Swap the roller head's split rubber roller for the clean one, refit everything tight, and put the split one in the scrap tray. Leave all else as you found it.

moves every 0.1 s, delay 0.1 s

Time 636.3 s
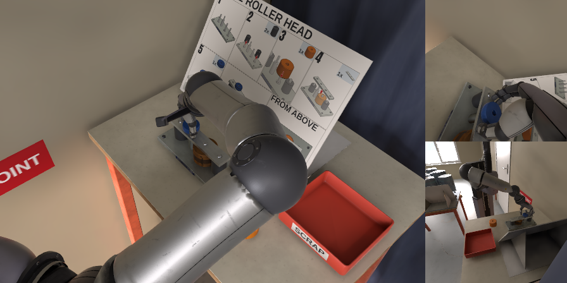C548 R488668410501600499495501600046t513510604i520569605m505568605r492534555e506585325

R504496499501567500500
R503496500502571499500
R502497500502573499500
R500498501502574499500e440510530
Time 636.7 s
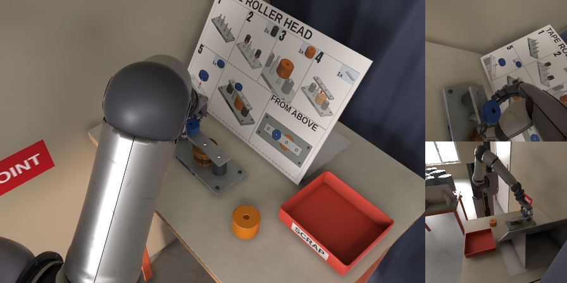C548 R489667410500600499555501584046t513510604i520569605m505568605r492534555e473574333

R498500500501574500500
R497501499500574500500
R496501499500574500500e484533537
R496501499500573500500e494539538
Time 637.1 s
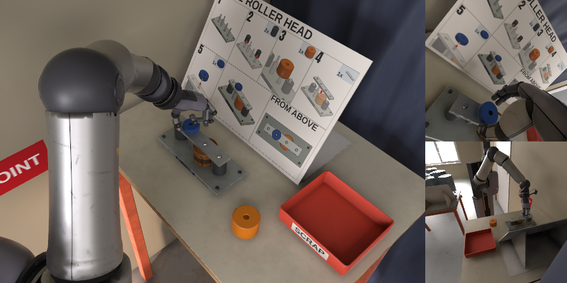C548 R490666410501600500598499518046t513510604i520569605m505568605r492534555e462581343

R497501499500573500500e503544538
R498501499499573501500e509548537
R498500499499571501500e515550534
R497500499499564500500
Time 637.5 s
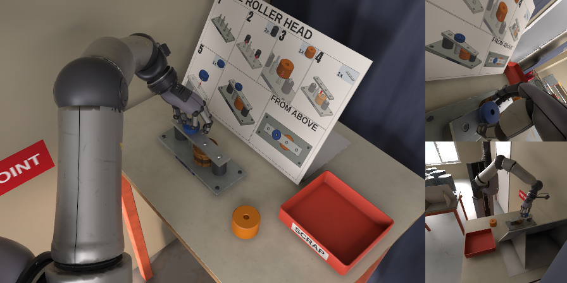C548 R489667410500600501582500443046t513510604i520569605m505568605r492534555e463595355

R498499498499553500500
R498499498499536500500
hold
R499499499
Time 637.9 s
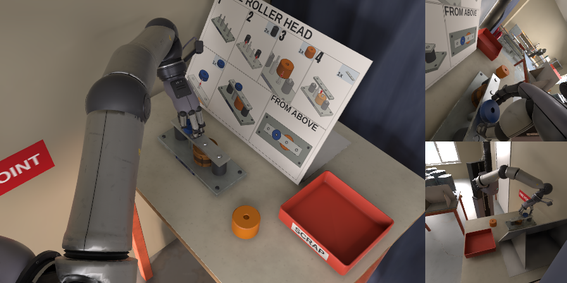C548 R488667410500600499538499407046t513510604i520569605m505568605r492534555e468605360

hold
hold
hold
R500499499500498500500t500505500i500496500m500496500
R500499499500495500500i500495500m500495500
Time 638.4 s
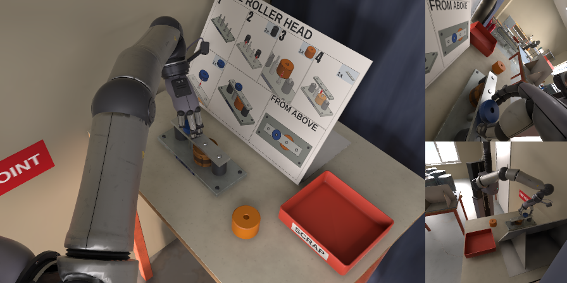C548 R488667410500600499536499407046t513510604i520569605m505568605r492534555e468606360

R500499499501491500500t499505500i500495500m500495500
R500499499501485500500t499504500i500495500m500495500
R499499499500474500500t500504500i500495500m500495500
R499499499500463499500t500499500i500495500m500497500
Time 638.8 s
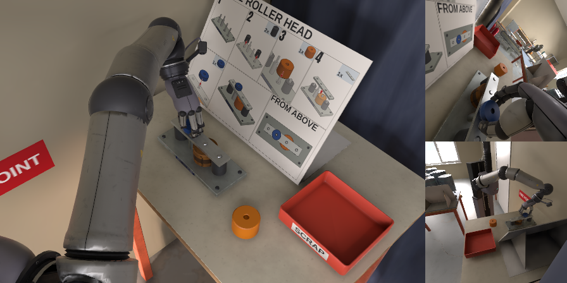C548 R489667410500600500546500411034t513515604i520563606m505562606r492534555e466602359

R499499499500449499500t500506499i500497499m500497499e490462478
R499498499500437499500t500514497i500494498m500494497r500500498e496455471
R499498500500429500500t501521495i499492498m500491497e502452465
R499498499500425500500r500500497e505454461
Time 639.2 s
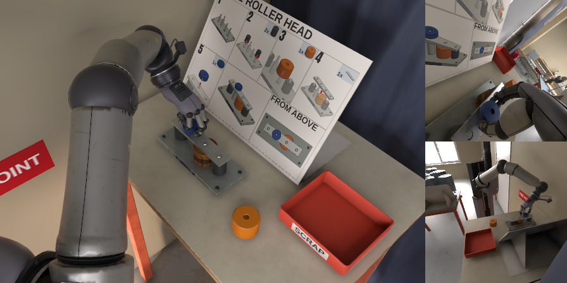C548 R489667410501600500590499456031t513516604i520560605m505560605r492534554e464590352

R499498499500424500500t501521495i499491498m500491497e510458460
R499498499500424500500r500500498e517464460
R498499499500424500500r500500498e526470462
R498499499500424500500e536478464
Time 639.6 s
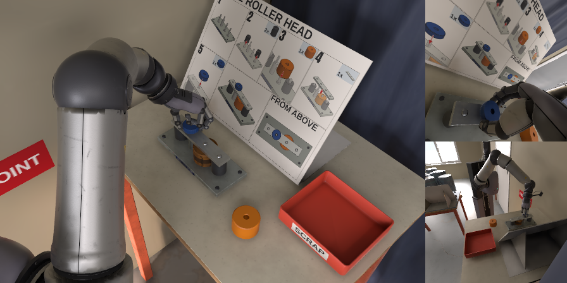C548 R489667410501600500593499536031t513517604i520560605m505560605r492534551e468578340

R498499499500424500500r500500498e550487466
R498499499500425500500e564498468
R498499499500430500500r500500498
R498499500500435500500
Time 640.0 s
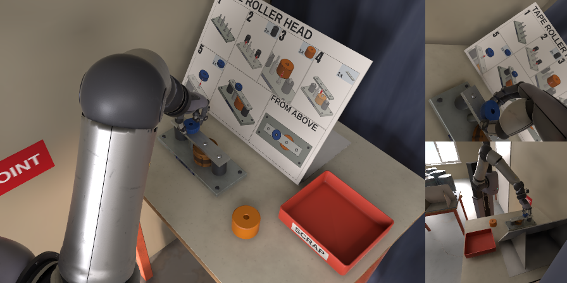C548 R489667410501600499547500588030t513518604i520561605m505561605r492534549e486575329

R498499500501439500500
R499498500501441500500t502519495r500501499
R500498500501442501500
R501498500500440501500
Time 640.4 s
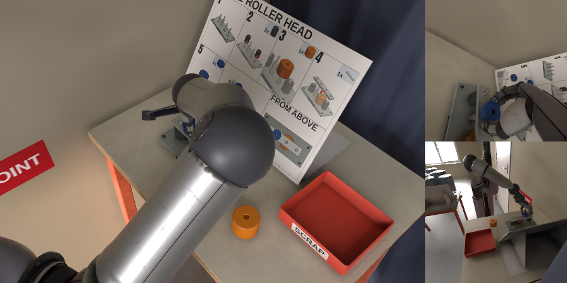C548 R489667410501600500482500598030t511517604i520560605m504561605r492534548e515594322

R501499500500436501500
R501499499500431501500t503520495r500501499
R500499499500427501500
R500499499499425502500
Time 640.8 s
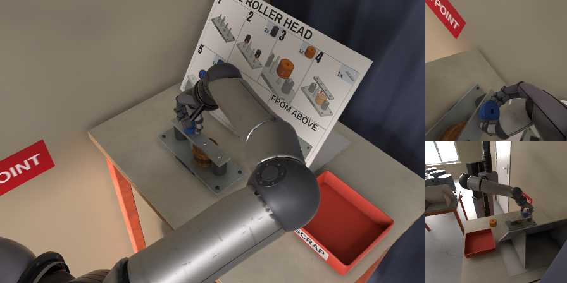C548 R490667411502600500424501565030t514517604i520560605m505560605r492535547e521611327

R499499499499424502500
R498499499499423502500
R498499499499423502500
R498499499498430501500t499518495i498488498r500501500
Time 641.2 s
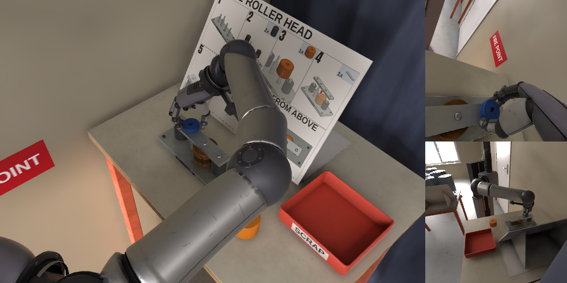C548 R490667411501600501401501490030t515519604i520562605m505561605r492536547e511617344

R498499498498440501500
R498499498498457500500
hold
R499499499499488500500
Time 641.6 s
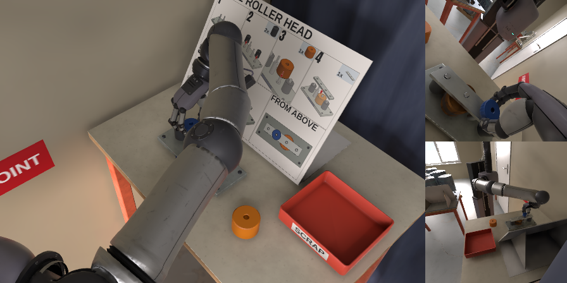C548 R489667411499600501425500434030t514518604i520562605m504561605r492536547e497620355

hold
R499499499
hold
Rt499517496i499490498
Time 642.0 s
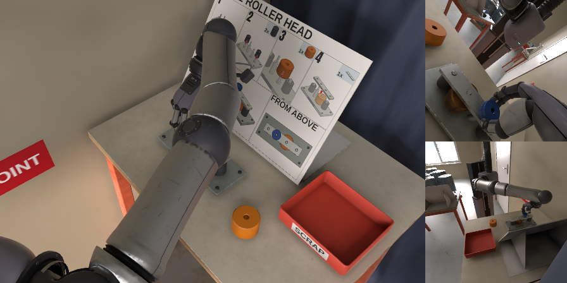C548 R489667411499600500429500429030t513518604i520561605m504561605r492536547e496621356

R499499499500504499500t499508498i500495499m500495499
R498498499500511499500t501500500i500501500m500501500
R499498499500527499500t500499500i500502500m500502500e526497483
R499499500500545500500t501498500i499503500m500503500e541495470
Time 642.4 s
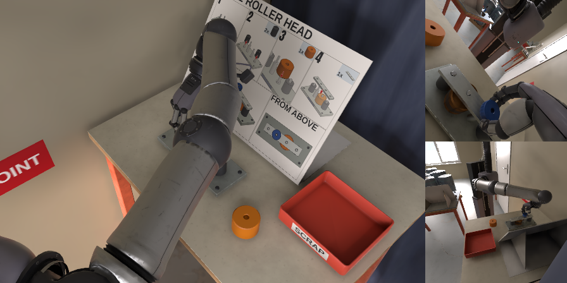C548 R489667411500600500425500434033t513516604i520562605m504562605r492536547e499620355

R499498500501560500500t501497500i499504500m500504500e552492456
R499498499501569501500t501493500i500506500m500506500r500499502
R499497498501573501500t500495500i500504500m500504500r500498505
R498498498501574502500m501502500r500498505
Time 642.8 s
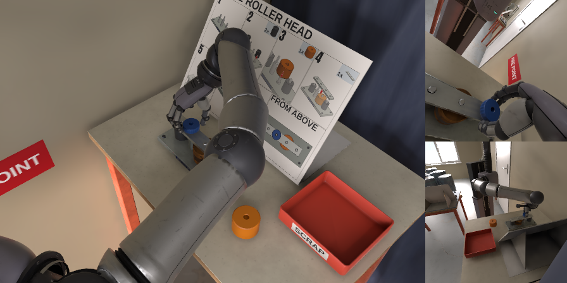C548 R490667411502600500400502499045t513511604i520569605m504568605r492535549e514617340

R498498498501574502500t499499500r500499505
R497499499501574502500r500499504e520474451
R497499499502571502500e508466461
R496498499502567502500
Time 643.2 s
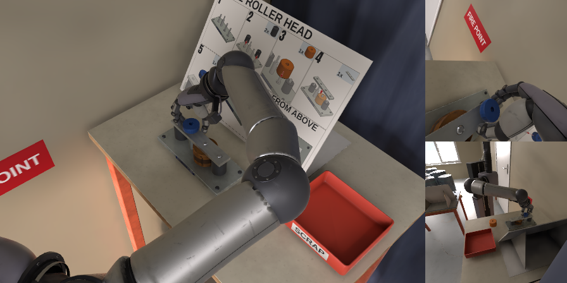C548 R490667410502600499429502571046t513510604i520569605m505569605r492534555e522609325

R496498499502564501500r500500501
R496498500501561501500e444423502
R498498499501560501500e417419514
R501498499501562501500e393426523
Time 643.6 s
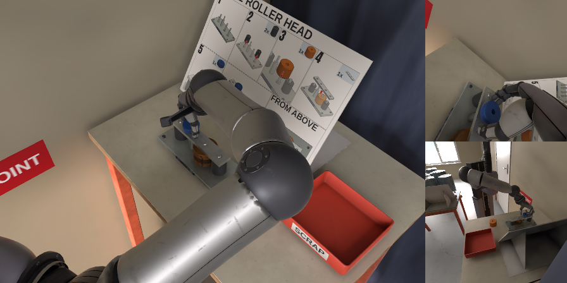C548 R489667410501600499481501598046t513510604i520569605m505569605r492534555e509588324

R503497499502566500500e383445527
R503497500502570500500
R503497501502572499500
R501498501502574499500
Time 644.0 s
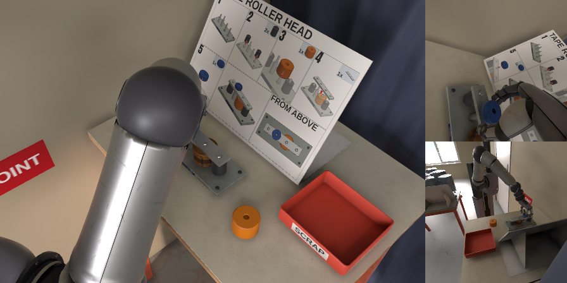C548 R489667410500600499548501588046t513510604i520569605m505569605r492534556e476574332

R500499500501574499500e450516532
R498500500501574499500e465524534
R497500499500574500500e479531537
R496501499500573500500e490537538
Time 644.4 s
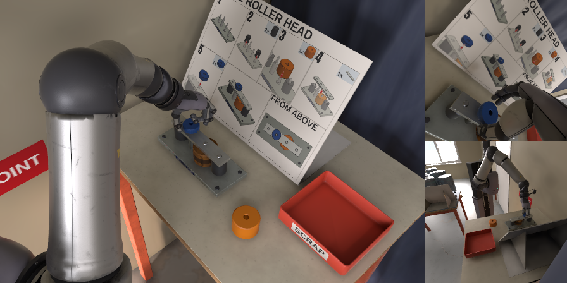C548 R490666410501600501596499526046t513510604i520569605m505569605r492534556e462580342

R496501499500573501500e499542538
R497501499500573501500e506546538
R498500499499573501500e513550536
R498500498499567500500e517549531
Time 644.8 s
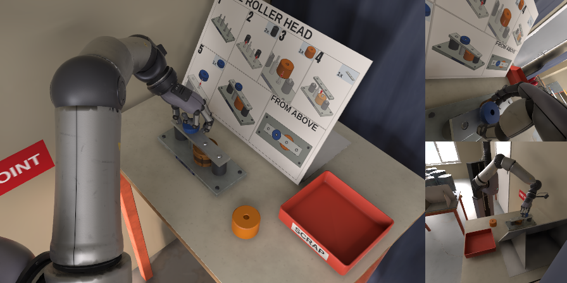C548 R489666410500600501581500441046t513510604i520569605m505569605r492534556e463593354

R498499498499559500500
R499499498499543500500
R499499498499526500500
hold
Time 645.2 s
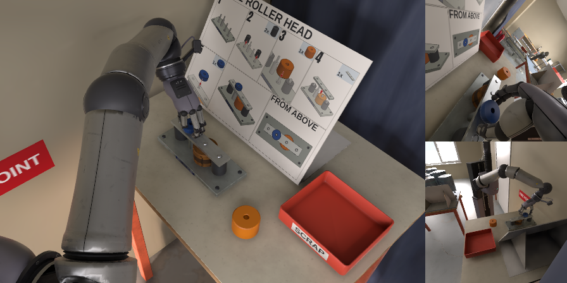C548 R489666410500600500541500409046t513510604i520569605m505569605r492534556e468605360

R499499499
hold
hold
Rt500501500i500499500m500499500
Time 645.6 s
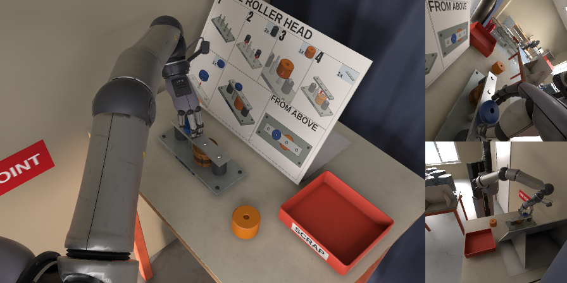C548 R489667410500600499535499407046t513510604i520569605m505569605r492534556e468606360

R499499499501498500500t500505500i500495500m500495500
R499500499501495500500
R499499499500490500500t500505500i500495500m500495500
R499499499500484500500t500504500i500495500m500495500
R499499499500474500500t500504500i500495500m500495500
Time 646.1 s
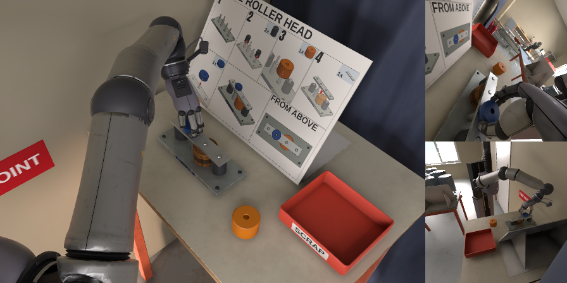C548 R489667410500600499541500409036t513515604i520563606m505563605r492534556e467604360

R499498499500463500500t500499500i500497500m500501500
R499498499500450500500t500507499i500497499m500497499r500500499e489462479
R499498499500440499500t500515497i500493498m500493498r500500498e495456472
R499498499500433499500t501521495i499490498m500491497r500500497e500453467
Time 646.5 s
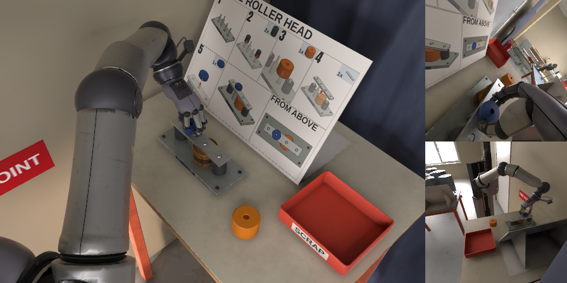C548 R489667410500600499579500439032t514516604i520561605m505561605r492534555e464594354

R499498499500429500500e504455463
R499498499500428500500t500521495i499490498m500491497r500500498e508460462
R499498499500428500500r500500498e515465462
R498498499500429500500r500500498e522470463
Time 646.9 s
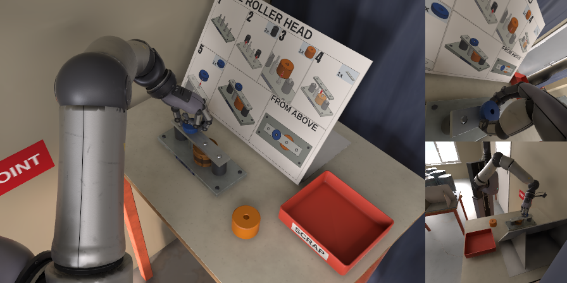C548 R489667410501600500600499501031t513516604i520560605m505560605r492534552e466581343

R498499498500429500500r500500498e531476465
R499499499500429500500e542483467
R499499499500429500500r500500498e556493469
R499499499500431500500e569505471
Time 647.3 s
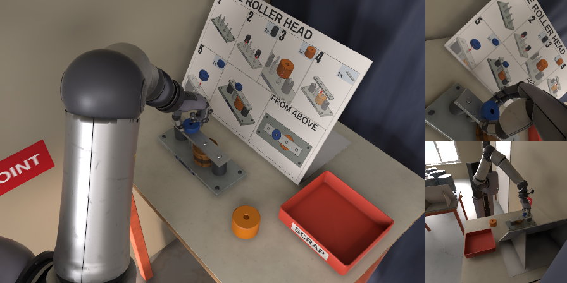C548 R489667410501600500571499571030t513517605i520560605m505560605r492534550e477574333

R498499499500434501500
R498499499500437501500t500519495r500501499
R499499500501440501500
R500499500501442500500
